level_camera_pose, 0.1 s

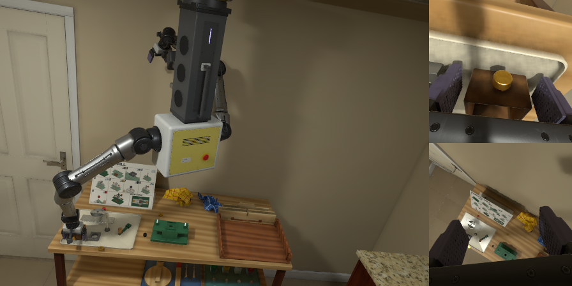R -284 318 1736, -36 81 46, 75 -4 66, 94. L -602 1287 1273, -1 99 17, -100 0 -5, 94. Base. Camera 1315, 7 42 91, 99 -16 0
R429580684464581546575496566094 L350822568499599517400500495094 B500500500

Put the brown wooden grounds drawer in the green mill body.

R429579684 L350822568499599517400500495054
